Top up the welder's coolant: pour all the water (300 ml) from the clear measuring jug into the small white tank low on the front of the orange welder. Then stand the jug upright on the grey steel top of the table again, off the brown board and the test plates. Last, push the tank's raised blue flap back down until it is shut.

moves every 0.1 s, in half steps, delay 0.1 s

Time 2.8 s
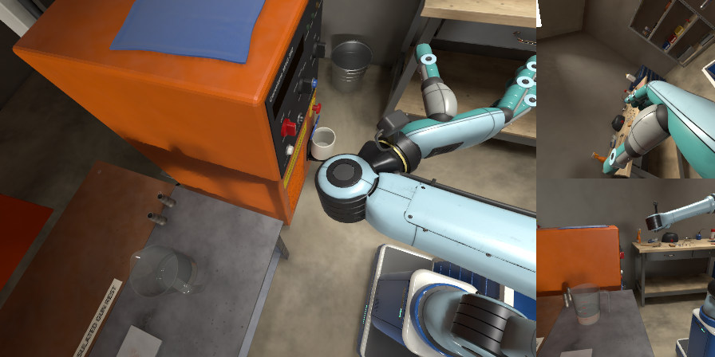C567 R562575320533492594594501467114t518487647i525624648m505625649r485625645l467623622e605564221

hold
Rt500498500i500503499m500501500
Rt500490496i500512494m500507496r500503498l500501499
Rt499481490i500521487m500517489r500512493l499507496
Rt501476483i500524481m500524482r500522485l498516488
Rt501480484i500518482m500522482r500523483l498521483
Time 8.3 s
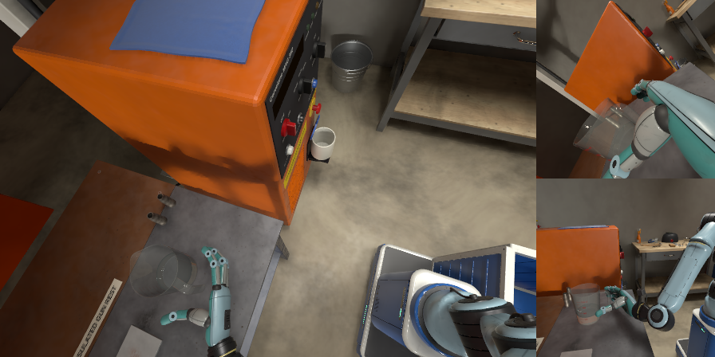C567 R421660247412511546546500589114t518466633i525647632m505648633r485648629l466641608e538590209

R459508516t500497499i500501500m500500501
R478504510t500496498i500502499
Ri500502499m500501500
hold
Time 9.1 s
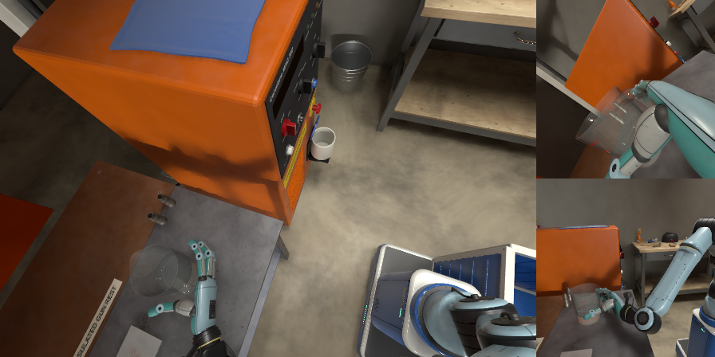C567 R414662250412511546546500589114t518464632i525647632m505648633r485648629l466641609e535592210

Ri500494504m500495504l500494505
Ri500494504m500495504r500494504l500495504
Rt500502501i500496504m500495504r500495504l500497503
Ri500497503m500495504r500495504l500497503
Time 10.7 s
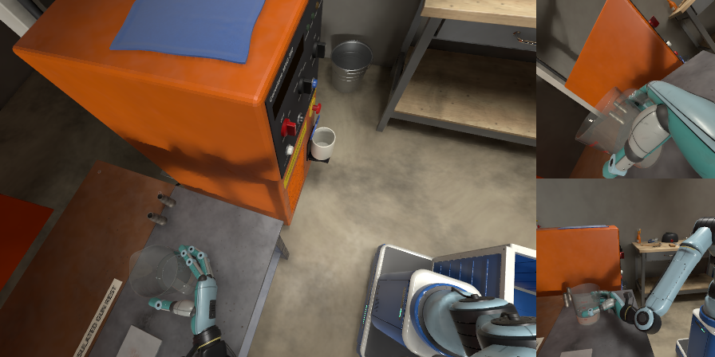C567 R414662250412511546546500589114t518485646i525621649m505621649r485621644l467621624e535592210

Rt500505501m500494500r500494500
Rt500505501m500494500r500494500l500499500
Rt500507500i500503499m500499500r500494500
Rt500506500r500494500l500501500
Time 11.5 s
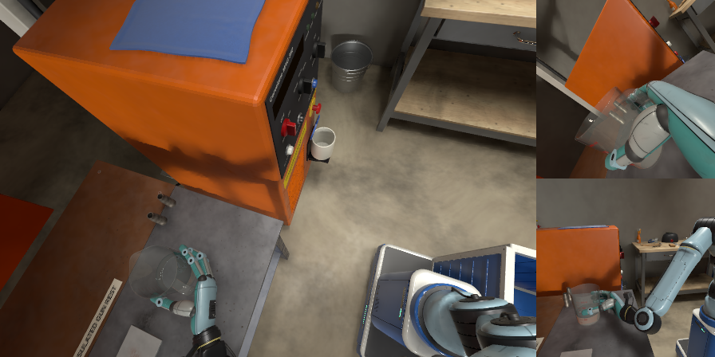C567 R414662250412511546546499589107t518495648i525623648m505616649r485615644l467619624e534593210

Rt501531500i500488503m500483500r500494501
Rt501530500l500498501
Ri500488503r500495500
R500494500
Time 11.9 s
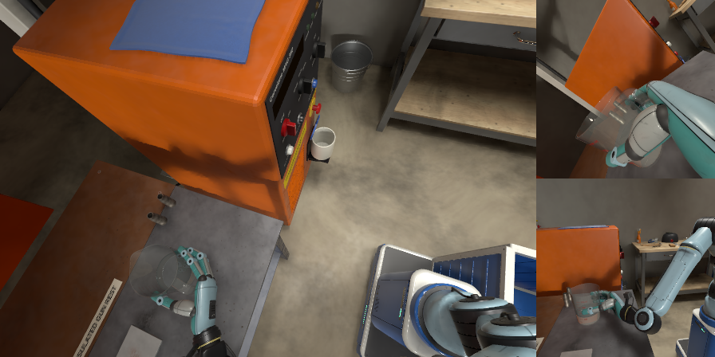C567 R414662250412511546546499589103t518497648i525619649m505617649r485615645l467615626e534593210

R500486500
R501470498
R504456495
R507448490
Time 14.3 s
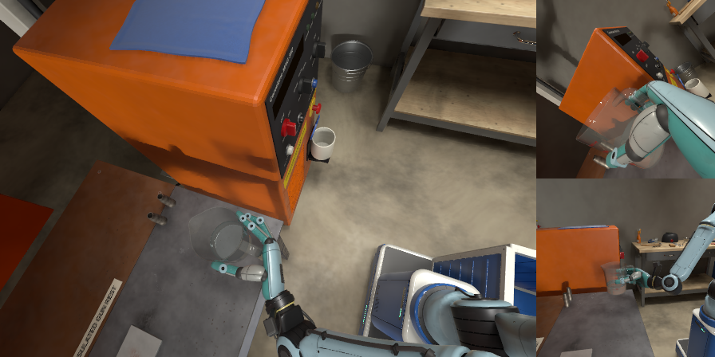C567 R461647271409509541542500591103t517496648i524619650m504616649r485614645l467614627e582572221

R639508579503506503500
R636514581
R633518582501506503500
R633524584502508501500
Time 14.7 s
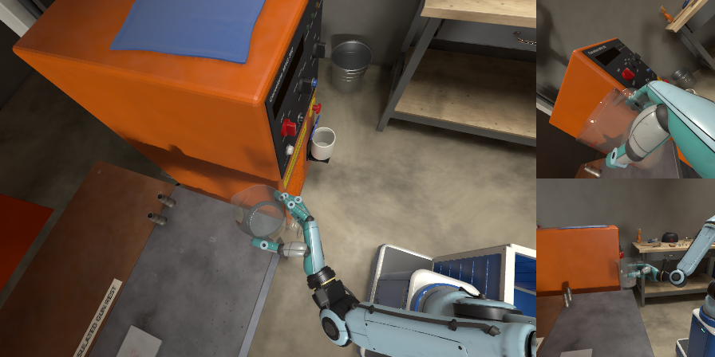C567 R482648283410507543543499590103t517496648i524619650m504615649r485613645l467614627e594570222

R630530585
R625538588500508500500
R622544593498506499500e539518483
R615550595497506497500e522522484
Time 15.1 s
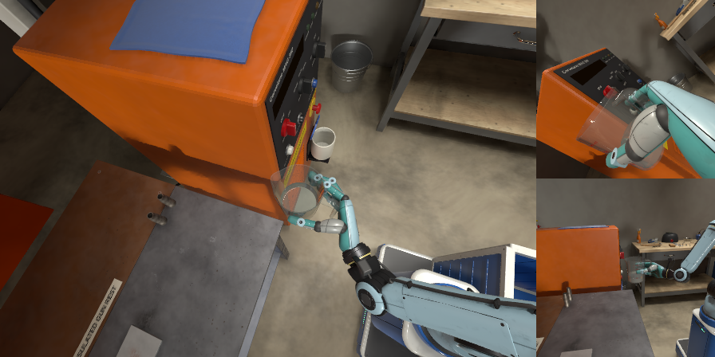C567 R503653297411506545545498589103t517496648i524619650m504615649r485613645l467614627e606571221

R610556598497506495500e503522490
R601564599496504492500
R593568603494504492500
R586574605493502489500
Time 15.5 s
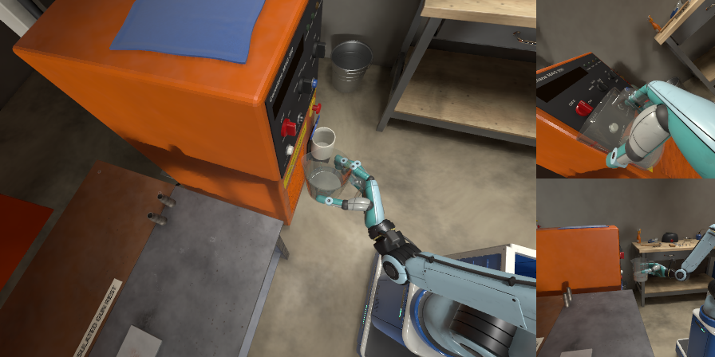C567 R523664314412509546546498589103t517496648i524619650m504615649r485613645l467614627e606575220

R581580609492500487500
R576586612492498485500
R569590614490496484500
R563594614489494482500
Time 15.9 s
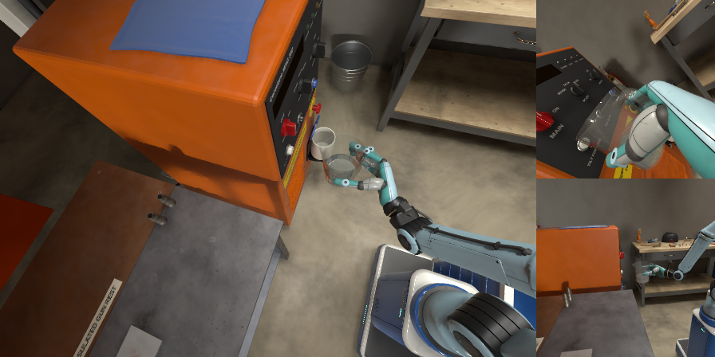C567 R535676329412516545545499589103t517496648i524619650m504615649r485613645l467614627e600578229

R556596616490492480500t503532501i499490502r501496500
R551600617490490478500
R549600618491488476500
R545602617491486476500
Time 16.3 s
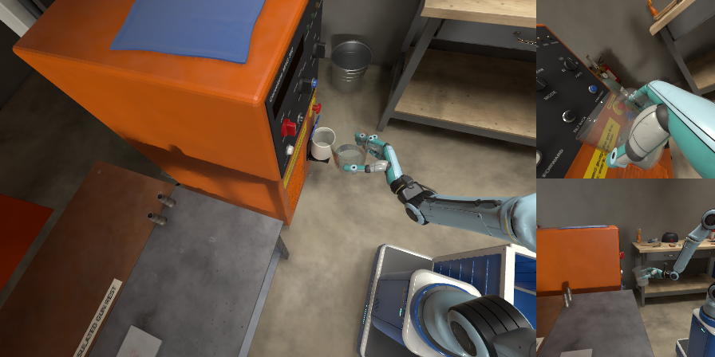C567 R546694350412530537539500592103t517496648i524619650m504616649r485613645l467614627e597585256

R543602616491484474500
R541604616492482472500
R541604616493482470500
R541604616493480468500
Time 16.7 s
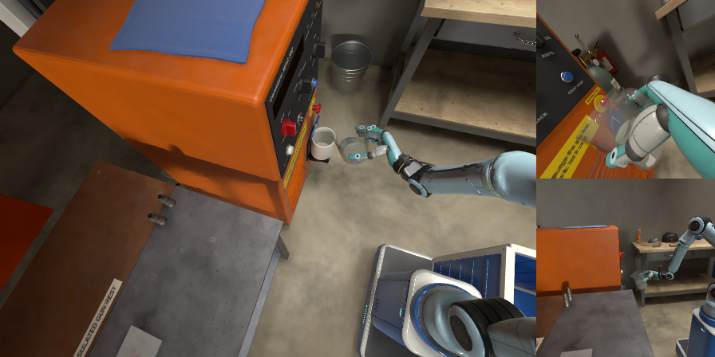C567 R552710366414542528531500595103t518496648i524619650m504616649r485613645l467614627e599592273

R541602616495478469500
R542600614497478470500
R543594608499478470500
R539582594500480473500
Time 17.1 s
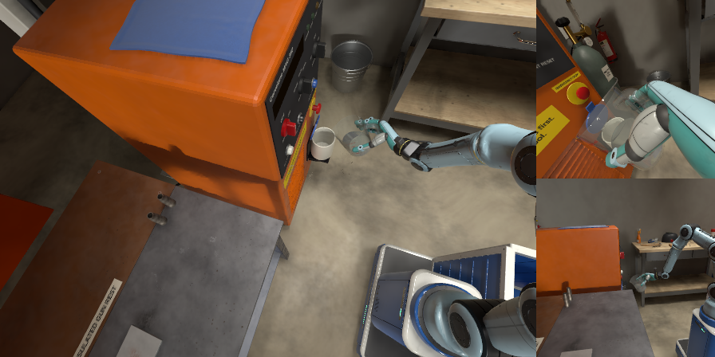C567 R559728384419557515518500598103t518496648i524619650m504616649r485613645l467614627e604604293

R535568580502484475500t501532501i500491502m502485500
R526550558502488482500
R518532541502492486500
R510516522
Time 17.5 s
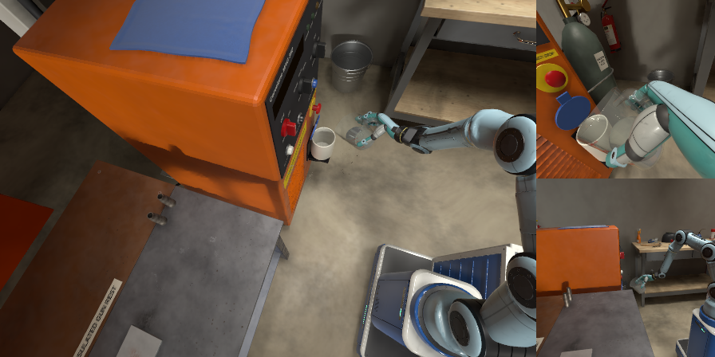C567 R566741398427568506506498600103t518497648i524619650m504616649r485614645l467614627e608615307

R505506512
hold
hold
hold
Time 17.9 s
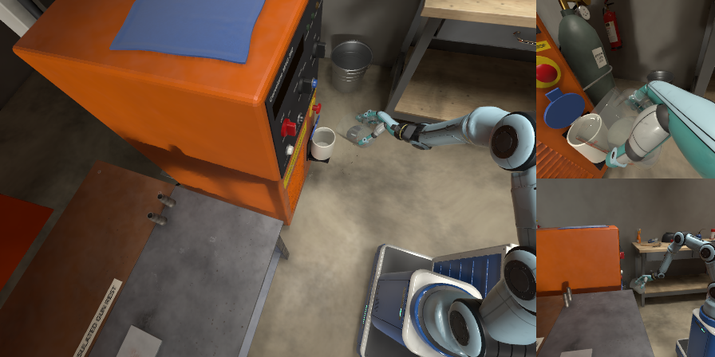C567 R567743400428570505505498600103t518497648i524619650m504616649r485614645l467614627e608616308

R494492500500500494500t500532500
R489488501500500485500
R481482500501500477500
R479478502503500470500
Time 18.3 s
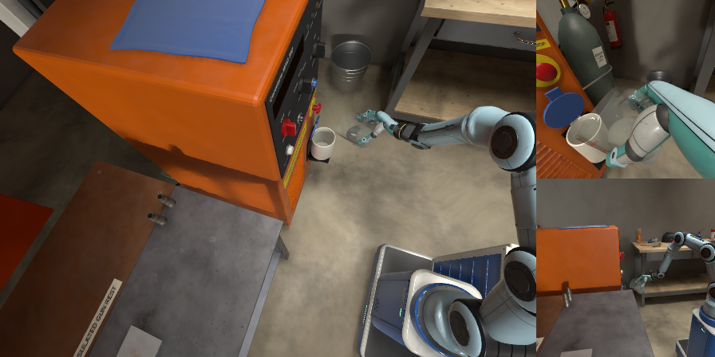C567 R566743400430572505505497600103t518497648i524619650m504616649r485614645l467614627e607615307

R472478502502500467500
R470478501502500467500
R472478502500500468500
R477480501500500473500
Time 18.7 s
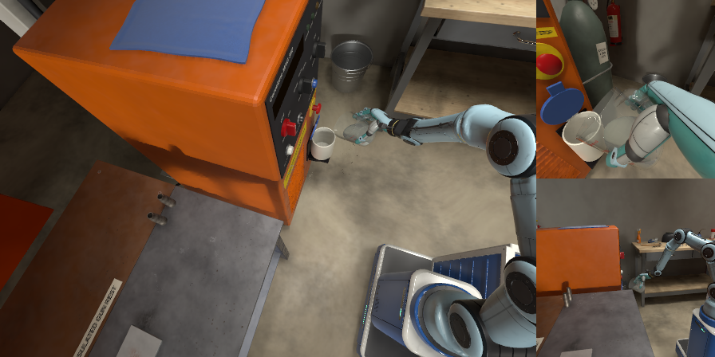C567 R562741400443582506505496600103t518497648i524619650m504616649r485614645l467614627e601609302

R481482500499500477500
R485486500500500481500
R489486501499500483500
R492488499499500483500
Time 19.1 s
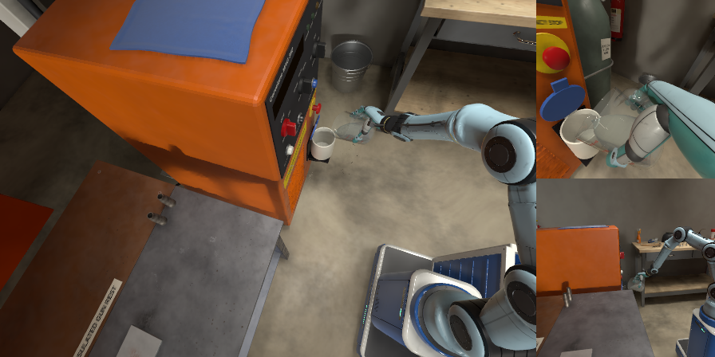C567 R559738400457590506504496600103t518497648i524619650m505616649r485614645l467614627e595606298

R492488499500500485500
R494488500500500485500
R494490500500498487500
R494492500500498487500
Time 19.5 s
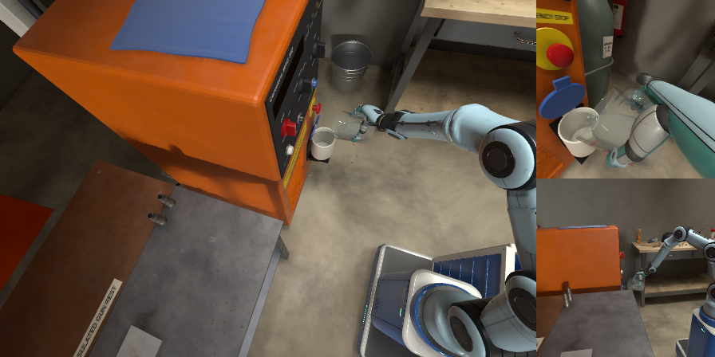C567 R559737400463593506504496600103t518497648i524619650m505616649r485614645l467614627e594605296

R492492499500500487500
R492492499500500487500
R492490499500500487500
R492490499500500487500t500532501i500492502r500495501
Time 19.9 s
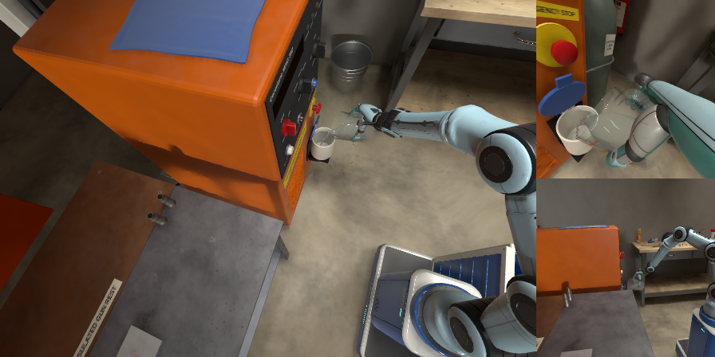C567 R558736400471595505503496600103t518497648i524619650m505616649r485614645l467614627e591605294

R492490499500500487500
R494492500500500487500
R494492500500500487500
R492492499500500487500
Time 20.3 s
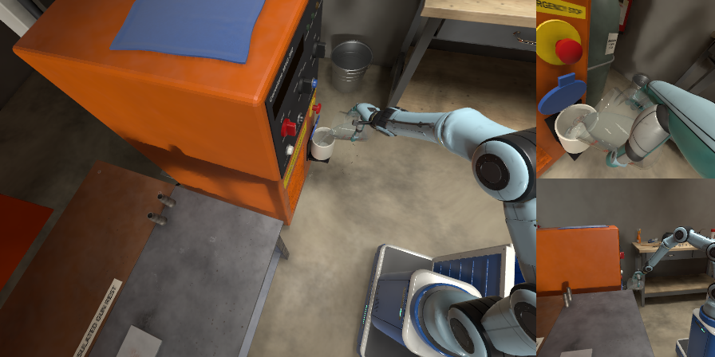C567 R557735400477597505503496600103t518497648i524620650m505616649r485614645l467614627e589606291

R490490499500500487500r500496500
R491492501500500487500
R491490501500500487500
R491492501500500487500
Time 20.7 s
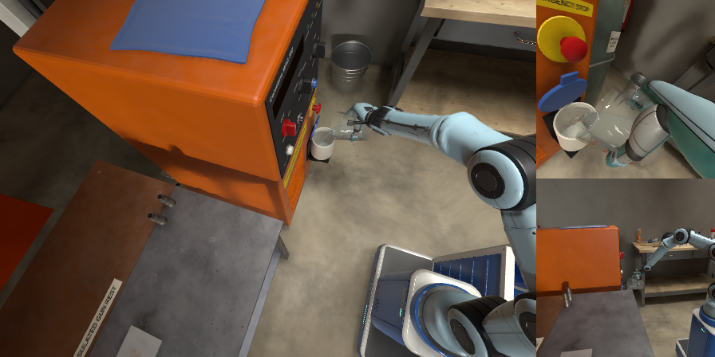C567 R556735400484599504503496600103t518497648i524620650m505616649r485614645l467614627e588608289

R490492499500500487500
R490492499502500488500
R490492499500500485500
R489492501500500485500
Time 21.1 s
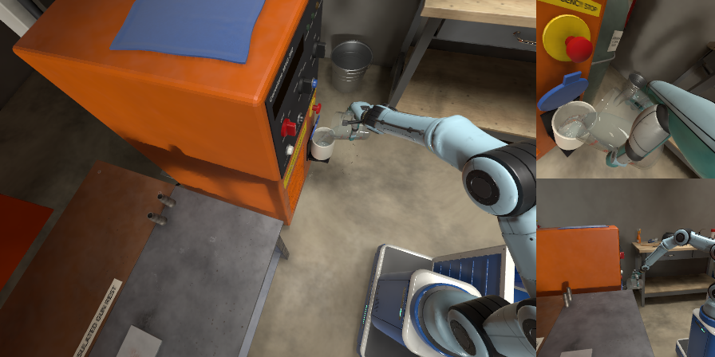C567 R554734401490599504503496600103t518497648i524620650m505616649r485614645l467614627e586609287

R487492500500500487500
R489492501500500487500
R490494499500498487500
R487494500500498485500
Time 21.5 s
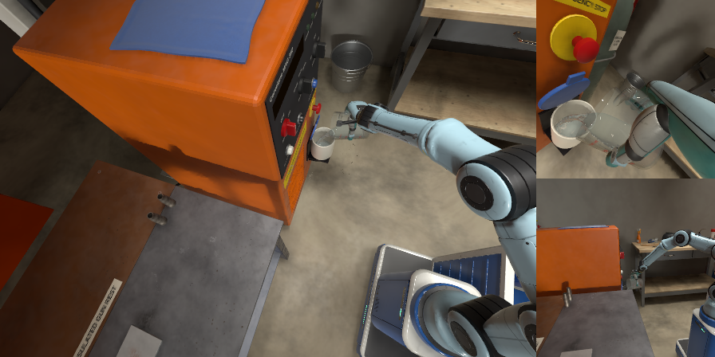C567 R553733401499600504502496600103t518497648i524620650m505616649r485614645l467614627e584611286

R487492500500500485500
R487494500500500485500
R487492500500500485500
R485494500500500485500
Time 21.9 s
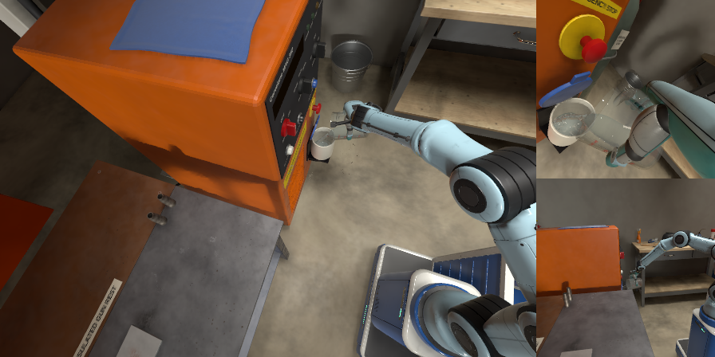C567 R551732401506600504502496600103t518497648i524620650m505616649r485614645l467614627e582612285

R485494500498500485500
R485494500498500485500t499532500i500491502r500495501
R485494502498500485500
R485494500500500485500
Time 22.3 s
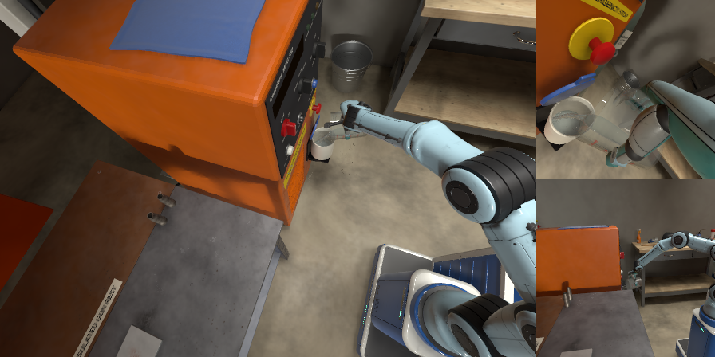C567 R549731401514599504501496600103t518497648i524620650m505616649r485614645l467614627e579613286

R487496500500500485500
R490494499500500487500
R492496499
Rr500496500
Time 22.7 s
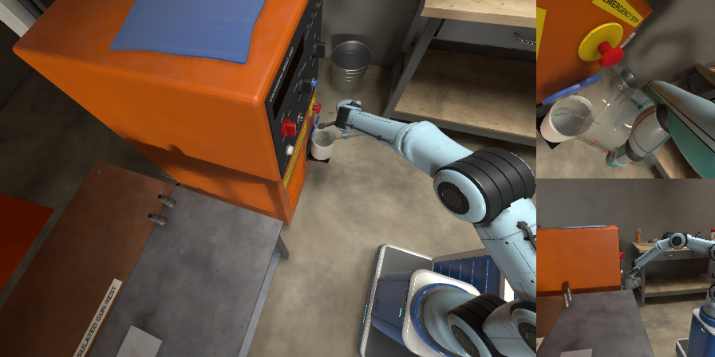C567 R548730401522597503501496600103t518497648i524620650m505616649r485614645l467614627e576614286

hold
hold
hold
hold
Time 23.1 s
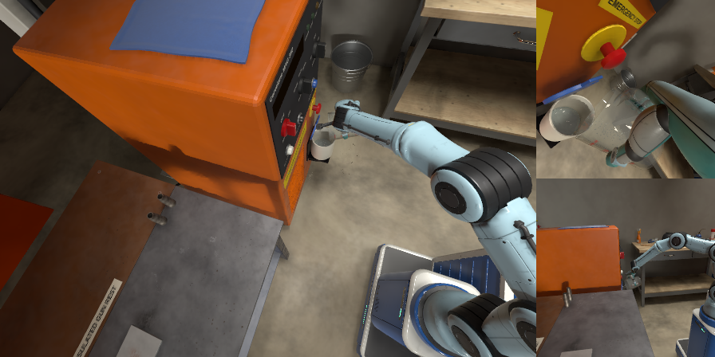C567 R547730401524597503501496600103t518497648i525620650m505616649r485614645l467614627e575614287

hold
hold
hold
hold
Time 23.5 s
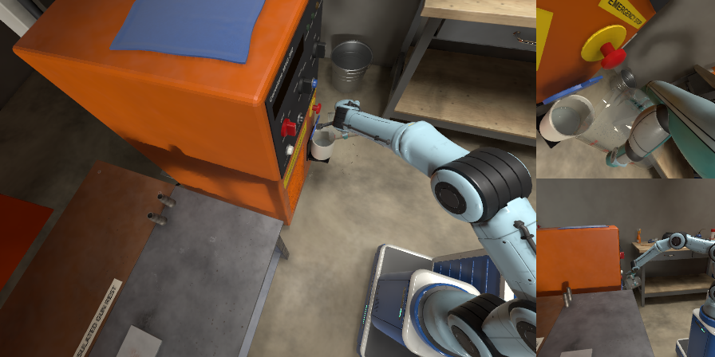C567 R547730401524597503501496600103t518497648i525620650m505616649r485614645l467614627e575614287

hold
hold
R509500499499500508500
R517502499499500516500
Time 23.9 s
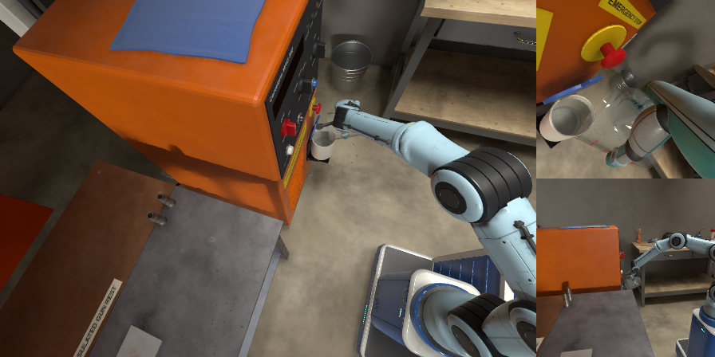C567 R547730401524597503501496600103t518497648i525620650m505616649r485614645l467614627e575614287

R532504498499502529500
R541506496499502542500
R547500485500504552500
R545486470501504557500
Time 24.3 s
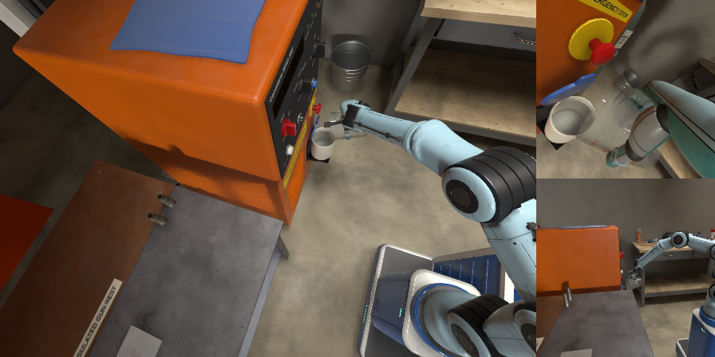C567 R551731400510599503502497600103t518497648i525620650m505616649r485614645l467614627e580612286

R528460439501508555500
R507430410503512551500t498531500i500492502r501495501
R492410384504516547500
R486400372505516545500
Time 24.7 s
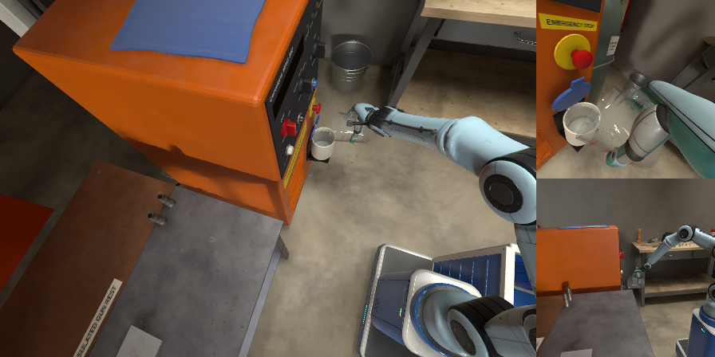C567 R554726392479598504506497600103t518497648i525620650m505616649r485614645l467614627e589601280

R482398364506514548500
R479396361508512549500
R478396359509510551500
R475398360509508551500
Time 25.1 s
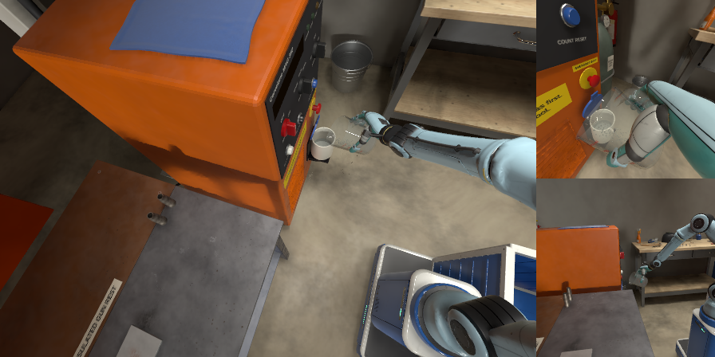C567 R550709372455589512516495599103t517497648i525620650m505617649r486615645l467614627e595585260

R473400361511506552500
R468400364513506552500t500531501r500496500
R461400364513504552500
R454402366513502552500
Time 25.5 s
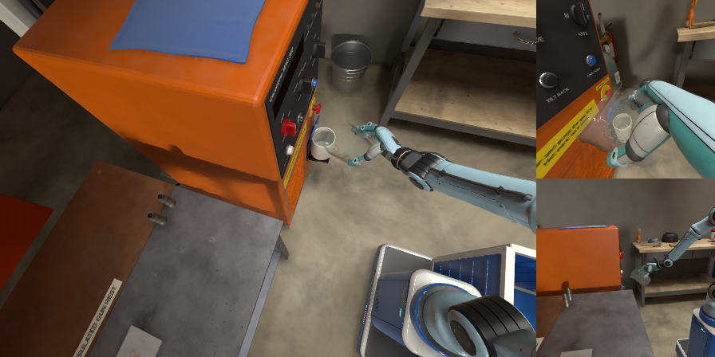C567 R545692350433571521523493597103t517497648i525620650m505616649r486615645l467614627e601577236

R445404369512500550500e550504367
R435408373512498548500e559514380
R423412377511496545500t501532501r500495501
R413416382510494543500
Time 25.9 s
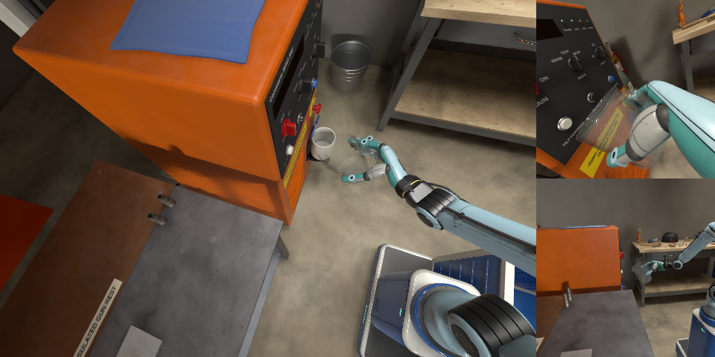C567 R534673326415545528527492596103t517497648i525620650m505616649r485615645l467614627e611578209

R400422386507492538500
R390430390506490533500
R380440395504490528500
R374448401502490526500
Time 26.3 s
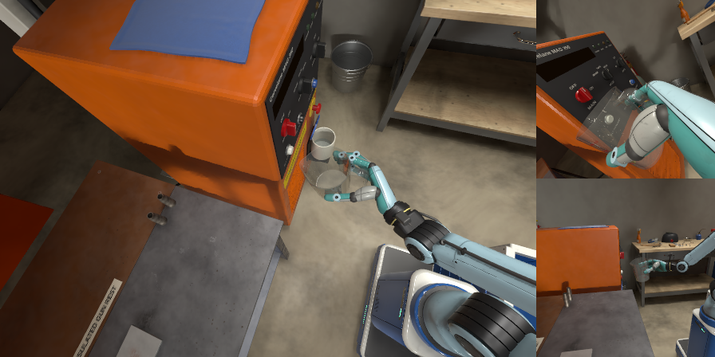C567 R520661311408527527526493596103t517497649i525620650m505616649r485614645l467614627e619579205

R366456405502488521500
R359462407501488517500
R352470409500488513500
R349476413499490510500t502532500m500484499r500496500
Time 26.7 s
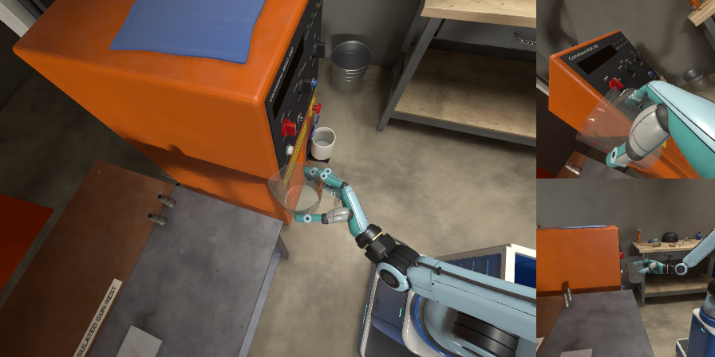C567 R495651294404513523522494597103t517497649i525620650m505616649r485614645l467614627e616577216

R347484412498492508500
R345490413496492505500
R345496413497494503500
R347502414497496503500
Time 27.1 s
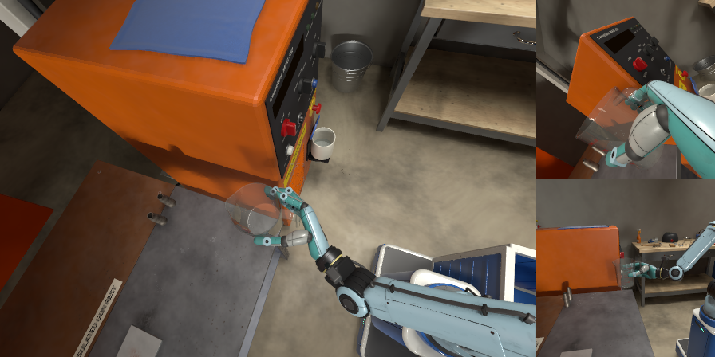C567 R470649280402510519519496598103t518497648i524620650m504616649r485614645l467614627e598577222

R347508412497498501500
R349512413497502501500t500531501r500495501
R352516411498504499500
R352520409498506499500
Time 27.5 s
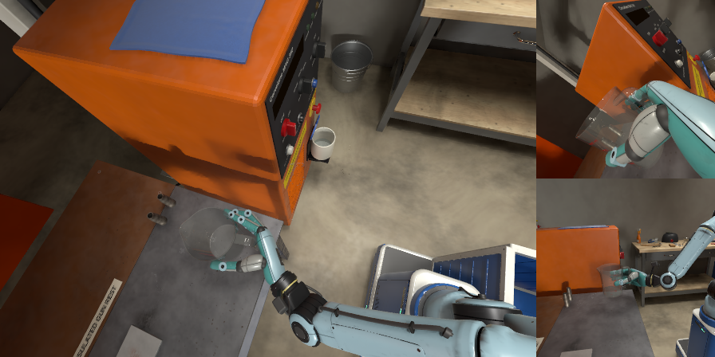C567 R448649268402509519519498598103t518497648i524620650m504616649r485614645l467614627e581579222

R362526412498508499500
R372536420498508499500
R401542441500506500500
R429550465500504500500t499532500i500492502r501496500
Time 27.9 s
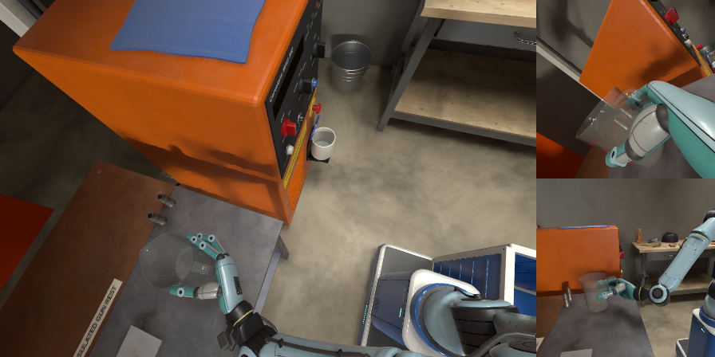C567 R424653254403510524524499597103t518497649i524620650m504616649r485614645l467614627e558585217

R458544487
R477536499
R491522503
R497512503
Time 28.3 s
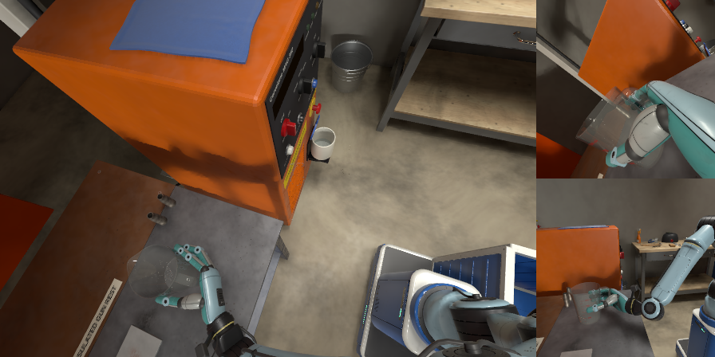C567 R415661250404510526526499597103t518497649i524620650m504617649r485614645l467614627e545592215

hold
hold
hold
hold
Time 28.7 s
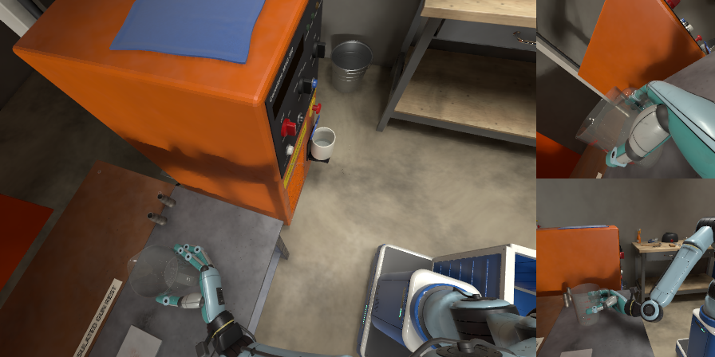C567 R414662250404510526526499597103t518497648i525620650m505617649r486614645l467614627e545592215

hold
hold
hold
hold
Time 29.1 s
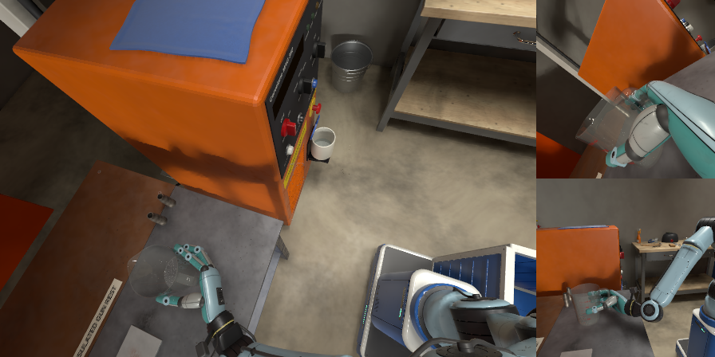C567 R414662250404510526526499597103t518497648i525620650m505617649r486614645l467614627e545592215

hold
hold
hold
Rt498531500r500495501
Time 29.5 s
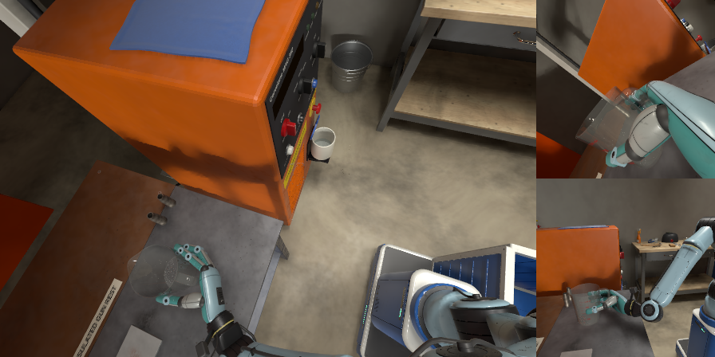C567 R414662250404510526526499597103t518497648i525620650m505617649r486614645l467614627e545592215

hold
hold
hold
hold
